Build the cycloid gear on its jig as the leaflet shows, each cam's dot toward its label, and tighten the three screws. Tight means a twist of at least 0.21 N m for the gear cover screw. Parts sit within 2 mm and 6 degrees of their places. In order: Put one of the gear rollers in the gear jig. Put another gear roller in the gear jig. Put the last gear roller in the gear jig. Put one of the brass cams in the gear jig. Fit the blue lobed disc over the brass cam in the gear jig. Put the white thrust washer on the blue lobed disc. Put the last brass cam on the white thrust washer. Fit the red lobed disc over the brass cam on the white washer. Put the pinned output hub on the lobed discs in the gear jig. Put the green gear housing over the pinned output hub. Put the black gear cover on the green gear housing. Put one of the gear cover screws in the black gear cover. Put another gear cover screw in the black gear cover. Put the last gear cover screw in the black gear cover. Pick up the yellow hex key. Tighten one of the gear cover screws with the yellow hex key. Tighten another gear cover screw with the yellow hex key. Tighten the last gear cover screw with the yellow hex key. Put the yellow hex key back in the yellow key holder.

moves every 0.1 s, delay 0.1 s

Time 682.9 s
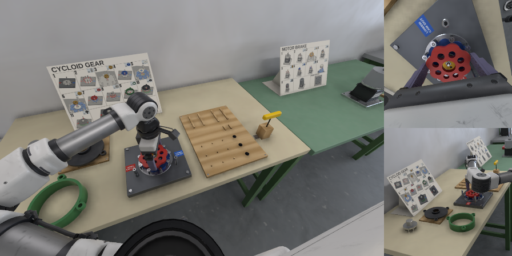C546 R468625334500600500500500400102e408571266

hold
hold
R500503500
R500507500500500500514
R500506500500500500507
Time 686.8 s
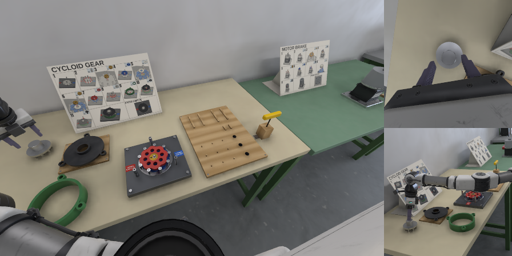C546 R341618347479597514555500584062e408571267

R500500501
hold
R501500500500500500497
R501500501
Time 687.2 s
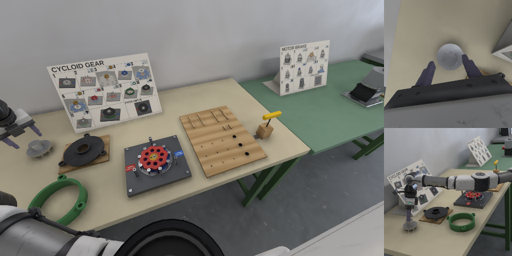C546 R340618348478597514555500584065e408571268

hold
hold
R500500500
hold
R500503500500500500496
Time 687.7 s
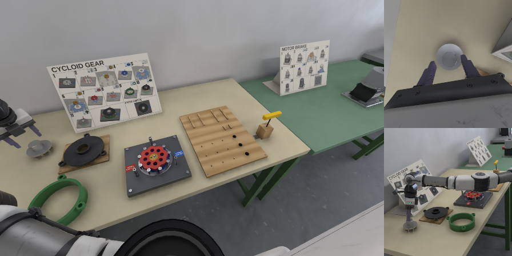C546 R341618348478597514555500584060e409571268

R500509501
R501515502
R501517501
R500516500
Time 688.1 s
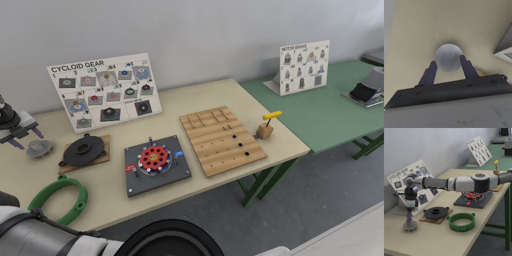C546 R341623348478597514555500584056e408573268

R499514500
R500511500
hold
R500501500
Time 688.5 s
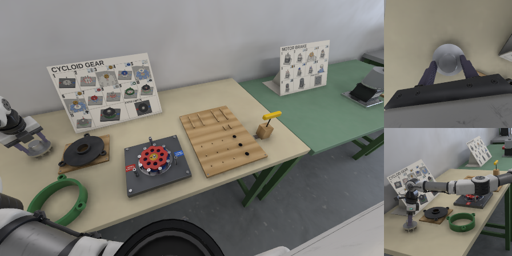C546 R341628348478597514555500584056e408576268

hold
R500500500500500500460
R500500500500500500460
R500500500500500500460
R500500500500500500460
